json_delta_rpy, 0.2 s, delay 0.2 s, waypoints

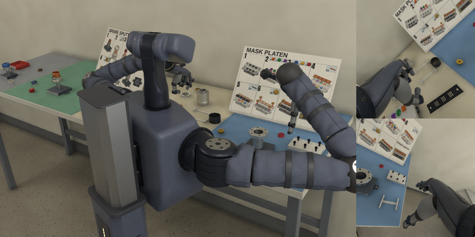R 449 -204 196, 0 0 -100, 100 0 0, 96, tips 15 -12 123, 21 106 124, 4 106 125, -13 107 122, -28 104 102. L 398 341 153, -1 -1 -100, -99 -15 1, 23, tips 17 -21 106, 17 -73 108, 6 -44 74, -10 -40 66, -21 -39 60. Base. Camera -487 -839 785, 52 72 -45, 79 -61 -5

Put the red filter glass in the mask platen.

{"right": {"position": {"x": 0.5, "y": -0.2, "z": 0.0}, "thumb": {"thumb_x": 0.0, "thumb_y": 0.1, "thumb_z": 0.0}}, "left": {"position": {"x": 17.8, "y": -26.1, "z": 2.8}, "rotation": {"roll": 0.2, "pitch": -0.1, "yaw": 1.9}, "thumb": {"thumb_x": -0.1, "thumb_y": 0.2, "thumb_z": 0.0}, "index": {"index_x": 0.0, "index_y": -0.1, "index_z": 0.0}, "middle": {"middle_x": 0.0, "middle_y": 0.0, "middle_z": 0.1}, "ring": {"ring_x": 0.0, "ring_y": -0.1, "ring_z": -0.7}, "little": {"little_x": 0.9, "little_y": -0.2, "little_z": 0.0}}, "base": {"forward": 0.3, "left": 0.0, "turn_left": 0.0}}
